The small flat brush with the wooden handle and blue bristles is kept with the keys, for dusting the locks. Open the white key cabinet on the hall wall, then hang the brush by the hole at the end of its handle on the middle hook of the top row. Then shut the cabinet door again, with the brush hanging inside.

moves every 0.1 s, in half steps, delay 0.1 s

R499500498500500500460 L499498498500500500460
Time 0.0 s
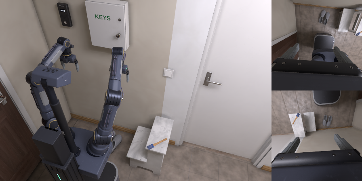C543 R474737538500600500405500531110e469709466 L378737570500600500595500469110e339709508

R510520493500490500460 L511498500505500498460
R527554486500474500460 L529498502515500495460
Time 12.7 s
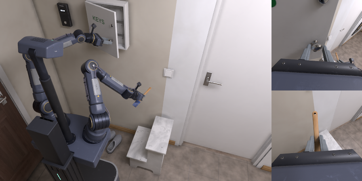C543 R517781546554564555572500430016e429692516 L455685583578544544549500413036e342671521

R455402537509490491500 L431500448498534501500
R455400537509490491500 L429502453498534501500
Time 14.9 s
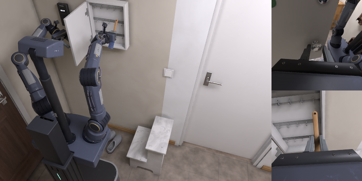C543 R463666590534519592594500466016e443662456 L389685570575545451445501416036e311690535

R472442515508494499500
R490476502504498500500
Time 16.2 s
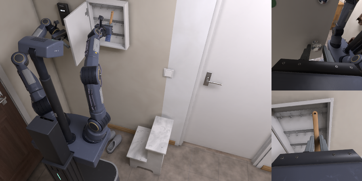C543 R459656593531514594595500469016e443662460 L389685570575544451445501416036e311690535

R439500573
R452500563
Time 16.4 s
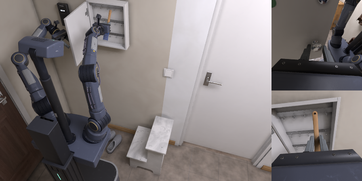C543 R453656600531515594595500469016e438663467 L390685570575545451445501416036e311690534

R472500545
R486502533500500500500
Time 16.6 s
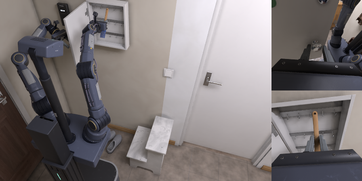C543 R447656607531516594595500469016e434665475 L389685570575544451445501417036e311690535

R496500515
R499500503
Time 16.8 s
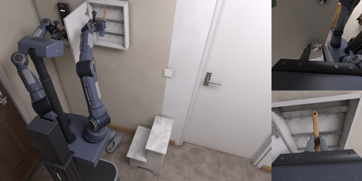C543 R446657612531516594595500469016e433667480 L389685570575544451445501416036e311690534

hold
hold
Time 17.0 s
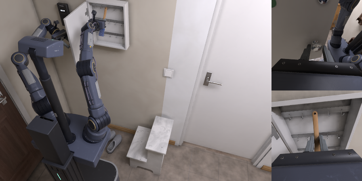C543 R445657613531516594595500469016e433668481 L389685570575544451445501416036e311690534

hold
hold
R501496493
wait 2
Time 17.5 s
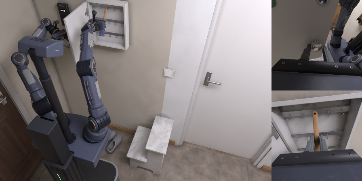C543 R445657613531516594595500469016e433668481 L389685570575544451445501416036e311690534

hold
R503502503
R505508511
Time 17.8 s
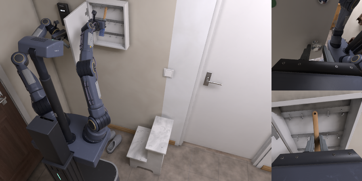C543 R445657613531516594595500469016e433668481 L389685570575544451445501416036e311690534

R506510513
R504510509
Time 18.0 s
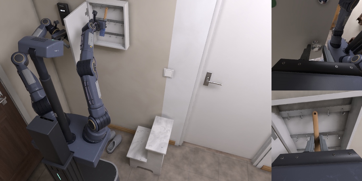C543 R446658615531516594595500469016e433668483 L389685570575544451445501416036e311690534

R503510507502500499500
R503510507504500498500
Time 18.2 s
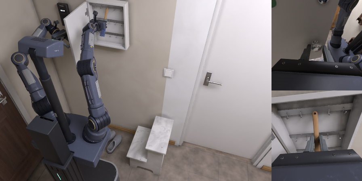C543 R446659616531516594595500469016e433669484 L389685570575544451445501416036e311690534

R506508508508500499500
R505506506510500498500
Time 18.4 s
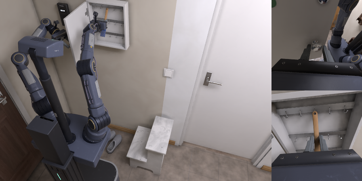C543 R447661618531514594595500469016e432669485 L389685570575544451445501416036e311690534

R501504502
R500500496504500498500
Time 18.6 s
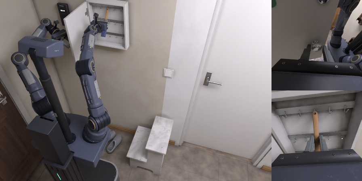C543 R447662619531511594595500469016e431670485 L389685570575544451445501416036e311690534

hold
R502498495
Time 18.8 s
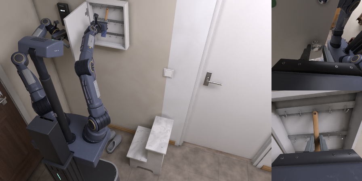C543 R447662619531510595595500469016e430670485 L389685570575544451445501416036e311690534

hold
R504502505510500498500
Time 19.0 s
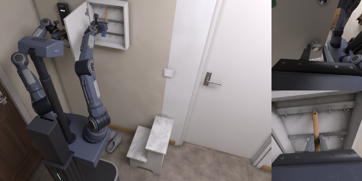C543 R447662619531510595595500469016e430670485 L389685570575544451445501416036e311690534

R508506512519500494500
R507508515525500491500
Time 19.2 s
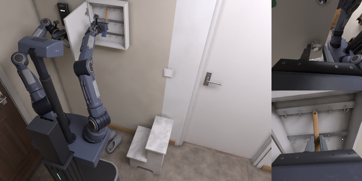C543 R448662620531505595595500469016e428670486 L389685570575544451445501416036e311690534

R508508512525500491500
R507506510525500491500
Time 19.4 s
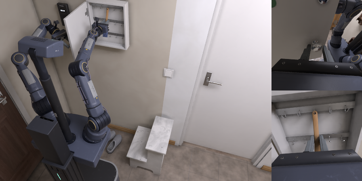C543 R448663622531498595595500469016e421673488 L389685570575545451445501416036e311690534

R509504509525502493500
R507502510527502492500
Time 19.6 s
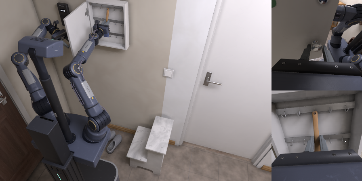C543 R449664624531486594595500469016e410680492 L389685570575545451445501416036e311690535

R506502508525500491500e445614573
R502498504e475572546
